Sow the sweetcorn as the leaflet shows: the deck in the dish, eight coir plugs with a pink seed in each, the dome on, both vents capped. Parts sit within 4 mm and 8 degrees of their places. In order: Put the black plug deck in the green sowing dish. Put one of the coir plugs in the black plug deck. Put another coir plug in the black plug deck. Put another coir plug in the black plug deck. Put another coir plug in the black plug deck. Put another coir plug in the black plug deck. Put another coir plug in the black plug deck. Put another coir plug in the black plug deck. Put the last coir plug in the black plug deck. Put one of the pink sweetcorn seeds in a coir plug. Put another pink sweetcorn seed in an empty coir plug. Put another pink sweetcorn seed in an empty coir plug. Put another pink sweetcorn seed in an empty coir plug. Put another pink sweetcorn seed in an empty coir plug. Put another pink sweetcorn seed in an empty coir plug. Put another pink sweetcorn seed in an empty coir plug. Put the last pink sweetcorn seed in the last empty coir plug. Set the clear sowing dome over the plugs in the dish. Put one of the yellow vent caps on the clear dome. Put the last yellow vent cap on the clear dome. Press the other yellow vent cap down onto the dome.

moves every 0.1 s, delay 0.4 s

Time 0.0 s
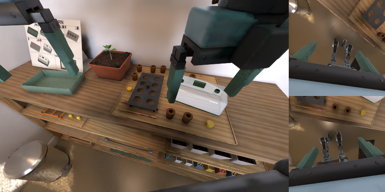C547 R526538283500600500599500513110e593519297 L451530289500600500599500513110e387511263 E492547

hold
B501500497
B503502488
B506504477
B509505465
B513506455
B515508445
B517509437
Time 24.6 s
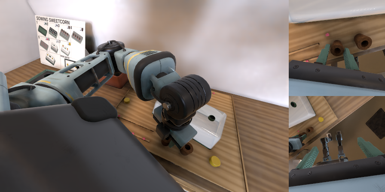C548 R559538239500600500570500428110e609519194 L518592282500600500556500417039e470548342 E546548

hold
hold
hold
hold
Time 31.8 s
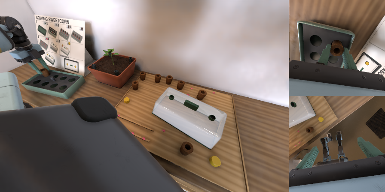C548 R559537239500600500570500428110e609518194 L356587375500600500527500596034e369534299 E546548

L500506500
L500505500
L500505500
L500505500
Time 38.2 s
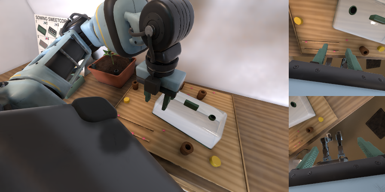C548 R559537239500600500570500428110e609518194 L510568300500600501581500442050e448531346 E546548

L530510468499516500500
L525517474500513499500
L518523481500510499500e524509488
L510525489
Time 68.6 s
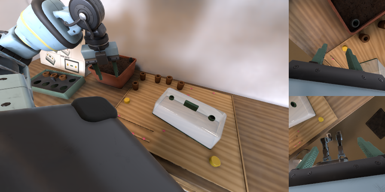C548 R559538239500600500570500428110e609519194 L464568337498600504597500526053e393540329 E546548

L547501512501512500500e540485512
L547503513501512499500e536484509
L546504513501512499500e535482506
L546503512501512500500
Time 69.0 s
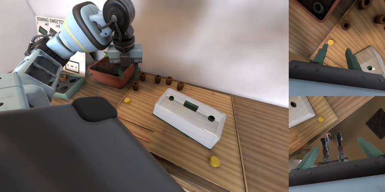C548 R559538239500600500570500428110e610519194 L485569338500600504600500504050e415544341 E546548

L548502512501512499500
L547507512500512499500
L548504513501512499500e542497499
L547504513501512499500
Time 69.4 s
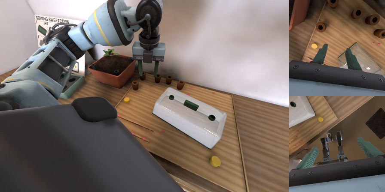C548 R559538239500600500570500428110e610519194 L505570343500600505599501486050e432538346 E546548

L546504512501512499500
L544505512501511499500
L534516510501508499500
L523524508500506499500
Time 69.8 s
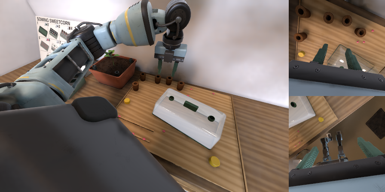C548 R559538239500600500570500428110e609519194 L526571348502600506595500469050e451536346 E546548

L512526505
L504523501500501499500
L501516500
L500510500
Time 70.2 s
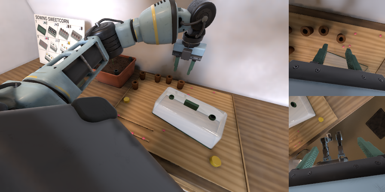C548 R558536239500600500570500428110e609518194 L544573353503600506589500454050e467535343 E546548

L500505501
hold
hold
hold
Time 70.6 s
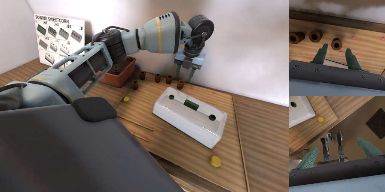C548 R558536239500600500570500428110e609518194 L547583354504600506587500451050e469540342 E546548

L499503500500500500503
L499507500500500500496
L500512500500500500495
L500515500500500500497
L500513500
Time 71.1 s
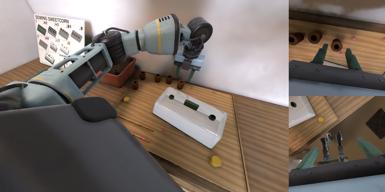C548 R558536239500600500570500428110e609518194 L547584354504600506587500452050e469540343 E546548

L500509500
hold
hold
L500500500
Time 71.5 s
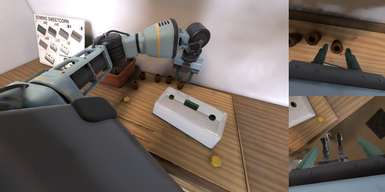C548 R558536239500600500570500428110e609518194 L547588354504600506587500451046e469542343 E546548

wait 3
L499500500500500500495
hold
L500500500500500500495
hold
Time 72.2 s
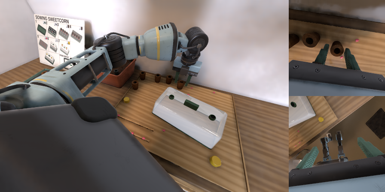C548 R558536239500600500570500428110e609518194 L547591354504600506587500451044e469544343 E546548

L500500500500500500495
L500500500
hold
hold
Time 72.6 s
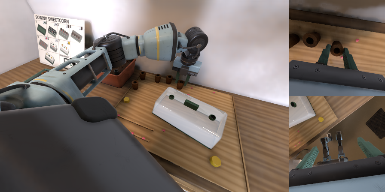C548 R558536239500600500570500428110e609518194 L547591354504600506587500452035e468544343 E546548

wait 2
L501497500
L501493500
L500486500
L500479500
L500473499
L499468499
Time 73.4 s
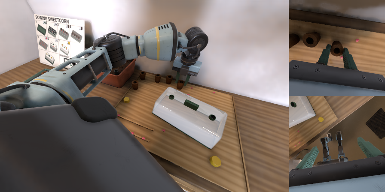C548 R558536239500600500570500428110e609518194 L547591354504600506587500452034e469543343 E546548

L494465498500498501500
L486465497500496500500
L472475494500493500500
L460486491500490500500
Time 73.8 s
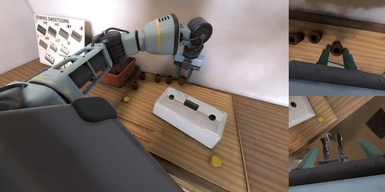C548 R558536239500600500570500428110e609518194 L547582354504600506587499451034e469540343 E546548

L454494489500488500500e455491508
L452498489499487501500
L451499489499487501500
L452500489499487501500
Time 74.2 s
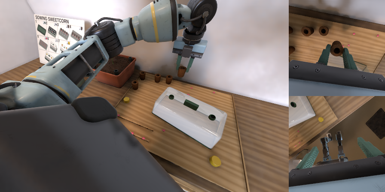C548 R558536239500600500570500428110e609518194 L541569352504600507590500457034e464534344 E546548

L453500489499487500500e455500497
L453500488499486500500
L452498488499486500500
L451497488500487501500
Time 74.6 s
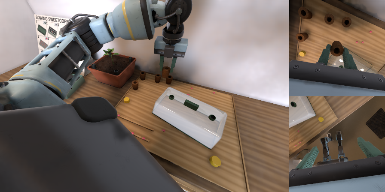C548 R559537239500600500570500428110e609518194 L521567348502600508597500474034e445532346 E546548

L452498488500487501500
L453499488499487501500
L453499490499486500500
L453500493500486500500
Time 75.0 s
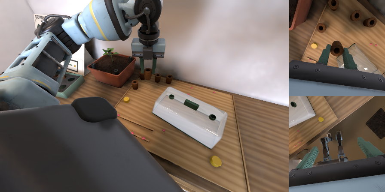C548 R558536239500600500570500428110e609518194 L500566342501600507600499494034e426533344 E546548

L452500498500485501500
L453500502499484501500
L456502506499483500500
L459503509500483500500
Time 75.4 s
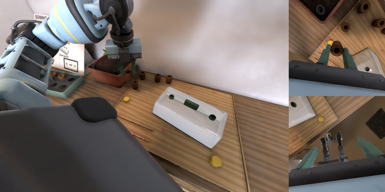C548 R558536239500600500570500428110e609518194 L480565338500600507599499514034e407535338 E546548

L460503512500483501500
L461503514500483501500
L461503515500484500500
L460503516501484500500
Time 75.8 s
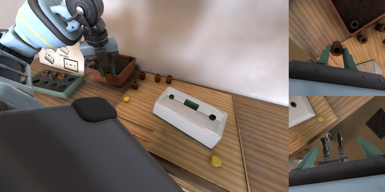C548 R558536239500600500570500428110e609518194 L460565338498600506593500537034e389539326 E546548

L461504517500484500500e481495473
L462504517500483500500e483489474
L462504516500483501500e485485475
L462504515501484501500e488482476
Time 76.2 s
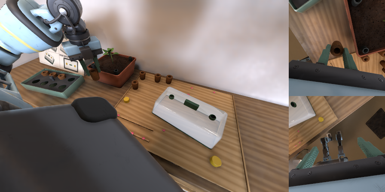C548 R558536239500600500570500428110e609518194 L442567344496600505581500559034e378541315 E546548

L462504515501484500500e490480476
L463503516500483500500e493479480
L463503516500483500500e497477484
L465505516501484500500
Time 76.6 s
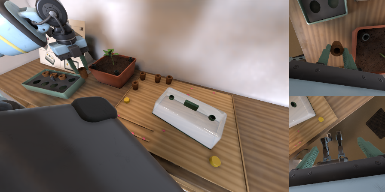C548 R559537239500600500570500428110e609518194 L426570351495600504564500577034e371539304 E546548

L469511514501486501500
L475517511500489501500
L484520506500493500500
L492520503
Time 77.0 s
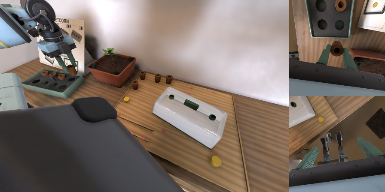C548 R558536239500600500570500428110e609518194 L409570358494600502543500590034e368528295 E546548

L497516501
L499511500
L500505500
hold
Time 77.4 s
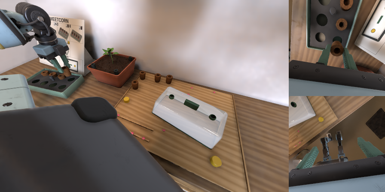C548 R558536239500600500570500428110e609518194 L398576362493600502527500596034e367527293 E546548

hold
L500501500
L500503501
L500505501
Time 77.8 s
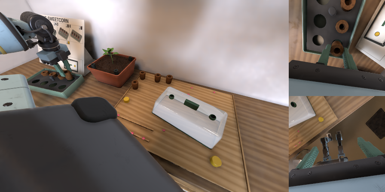C548 R558536239500600500570500428110e609518194 L398582363493600502527500596034e367527292 E546548

L500506501
L500506501
L500506501
L500505500
L500505500
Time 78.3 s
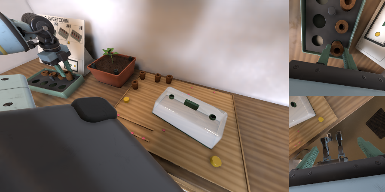C548 R558536239500600500570500428110e609518194 L398583363493600502527500596034e367527293 E546548

L500505500
L501506500
L501506500
L500505500
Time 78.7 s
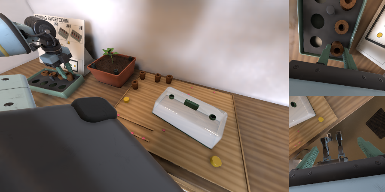C548 R558536239500600500570500428110e609518194 L398585363493600502527500596034e367527293 E546548

L500505500
L500505501
L501505501
L500506500
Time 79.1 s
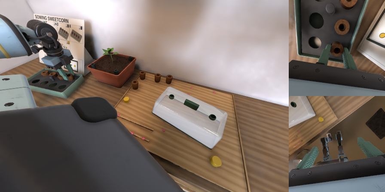C548 R558536239500600500570500428110e609518194 L398588363493600502527500596034e367527293 E546548

hold
L500500500
hold
hold
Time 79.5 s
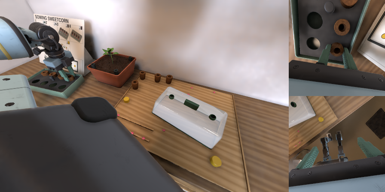C548 R558536239500600500570500428110e609518194 L398590363493600502527500596034e367527294 E546548

hold
hold
hold
L500500499
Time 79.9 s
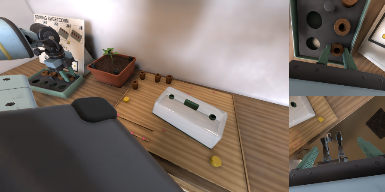C548 R558536239500600500570500428110e609518194 L398590363493600502527500596034e367527294 E546548

hold
L500500499
L500500499
L500500499
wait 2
L500500500500499500514
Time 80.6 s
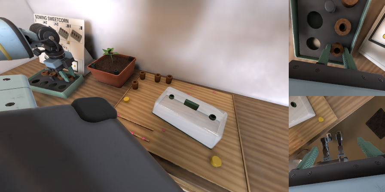C548 R558536239500600500570500428110e609518194 L398590363493600502527500596034e367527293 E546548

L500500500500499500509
L500500500500500500500
hold
hold
hold
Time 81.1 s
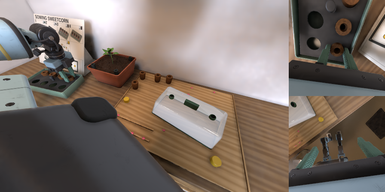C548 R558536239500600500570500428110e609518194 L398590363493600502526500597043e367527293 E546548

Le501495500
Le503487500
Le505482501
Le506480501
Le506480501
Le507480502
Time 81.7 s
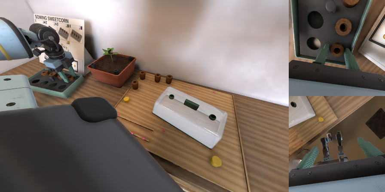C548 R558536239500600500570500428110e609518194 L398590363493600502526500597043e367526293 E546548

Le508479502
Le509480502
Le510480503
Le508484503
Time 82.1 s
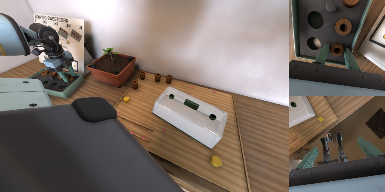C548 R558535239500600500570500428110e609518194 L398590363493600502526500597043e370518294 E546548

L500500500
hold
hold
L500496500
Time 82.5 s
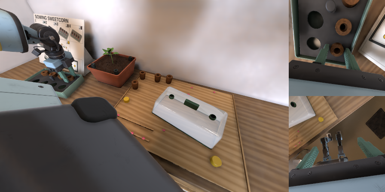C548 R558536239500600500570500428110e609518194 L398590363493600502526500597043e374509295 E546548

L500492500
L500485501
L500479500
L503472499500502500500
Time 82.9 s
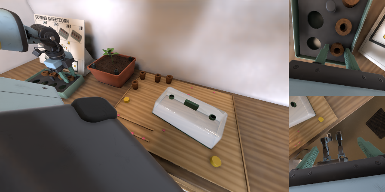C548 R558536239500600500570500428110e609518194 L398591363493600502526500597043e375508295 E546548

L508468496500505500505
L518473490500509500500
L527482485500514501500
L532490483500517501500
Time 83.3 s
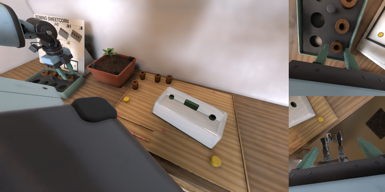C548 R558536239500600500570500428110e609518194 L398583363493600502526500596043e375505293 E546548

L533494482500517500500
L534495482500517500500
L534495481500517500500e499503502
L534495482500517500500
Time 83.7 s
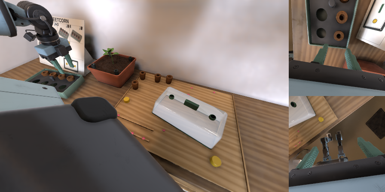C548 R558536239500600500570500428110e609518194 L405574359493600503539500592048e375502290 E546548

L533495484500517500500
L531496485499517500500
L530496485499517500504
L529496487500516500500
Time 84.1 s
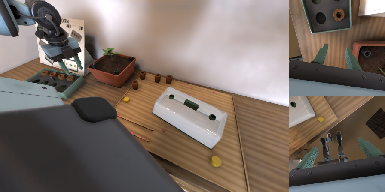C548 R558536239500600500570500428110e609518194 L420571351493600506561500579048e375502290 E546548

L529497489500517499497
L528497491500517499500
L526497493500517500500
L526497494500517500500
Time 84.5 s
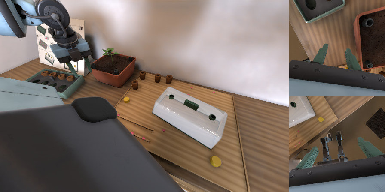C548 R558536239500600500570500428110e609518194 L433569344494600507579500561052e376503294 E546548

L525498495500517500500
L524498496500516500500
L524499497500516500500
L524499498500517500504
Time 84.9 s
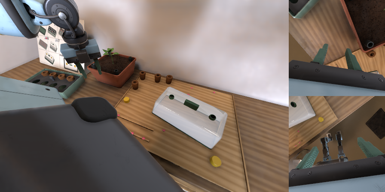C548 R558536239500600500570500428110e609518194 L445567340496600509592500539049e379506301 E546548

L524499500500517500500
L524499501500517499497
L525500502501517499500
L527501506501517500500
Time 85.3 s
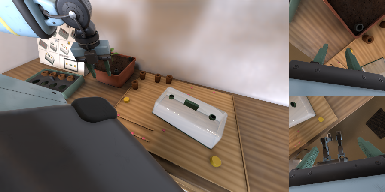C548 R558536239500600500570500428110e609518194 L456567338498600509599500515049e383512312 E546548

L529501511500517500500
L533502519500516499500
L534503528500514499500
L531504536500509500500
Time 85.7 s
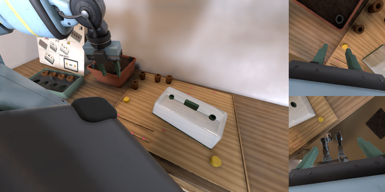C548 R558536239500600500570500428110e609518194 L467566339501599510599500489050e390515321 E546548

L528505541501505499500
L525506544501503499500
L522507543
L519510538
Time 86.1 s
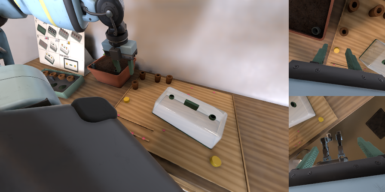C548 R558536239500600500570500428110e609518194 L480567346503599509594500466050e403504326 E546548

L516513531501501499500
L510516522
L504518513
L501515506
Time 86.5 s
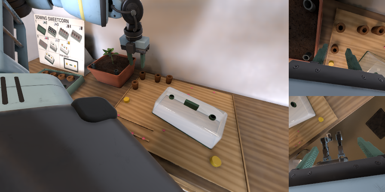C548 R558536239500600500570500428110e609518194 L491570364504600509592500461050e419501331 E546548

L500509502
L500504500
hold
hold
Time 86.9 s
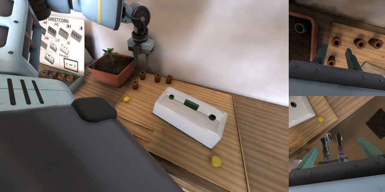C548 R558536239500600500570500428110e609518194 L496577374504599509591500459050e427503335 E546548

hold
L500503500500500500503
L500506500500500500497
L500512500
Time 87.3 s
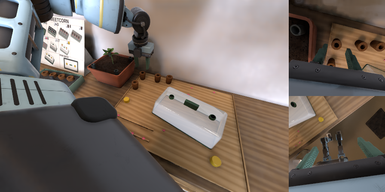C548 R558536239500600500570500428110e609518194 L496579374505599510591500460050e427504335 E546548

L500517501500500500497
L500520501
L500518501
L500514500
L500508500
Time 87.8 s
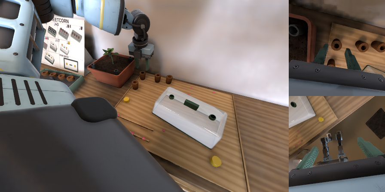C548 R558536239500600500570500428110e609518194 L496582374505599510591500460047e428504336 E546548

L500504500
hold
hold
hold
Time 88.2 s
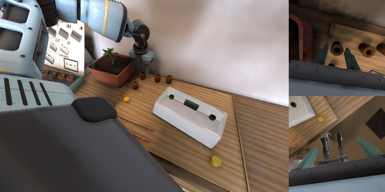C548 R558536239500600500570500428110e609518194 L496590374505599510591500460044e429507337 E546548

L500500500500500500495
hold
L500500500500500500495
hold
L500500500500500500495
